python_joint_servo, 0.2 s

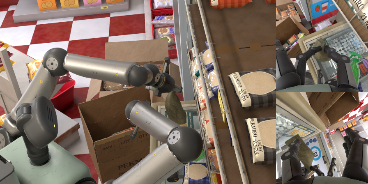R joints -43 146 66 129 -43 -8 82, 529 2 924, 58 46 -67, -38 88 28, 122, tips 0 -71 145, 23 69 147, 0 69 147, -23 69 147. L joints 143 -8 -119 78 -71 17 -85, 646 -39 1003, 64 15 -75, 23 -97 0, 3, tips 0 14 146, 23 -105 127, 0 -7 144, -23 -104 128. Torso joints 478. Camera -379 -1018 2109, 52 60 -61, 69 -71 -11
right.servo_j([-0.744, 2.546, 1.155, 2.246, -0.749, -0.143, 1.424])
right.gripper.move(0.122)
right.move_thumb(0.000, -0.071, 0.145)
right.move_index(0.023, 0.069, 0.147)
right.move_middle(0.000, 0.069, 0.147)
right.move_ring(-0.023, 0.069, 0.147)
left.servo_j([2.492, -0.148, -2.084, 1.353, -1.233, 0.304, -1.488])
left.gripper.move(0.003)
left.move_thumb(0.000, 0.014, 0.146)
left.move_index(0.023, -0.105, 0.127)
left.move_middle(0.000, -0.007, 0.144)
left.move_ring(-0.023, -0.104, 0.128)
torso.move(0.478)

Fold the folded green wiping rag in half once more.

left.gripper.move(0.000)
left.move_thumb(0.000, 0.009, 0.145)
left.move_index(0.023, -0.106, 0.126)
left.move_middle(0.000, 0.000, 0.141)
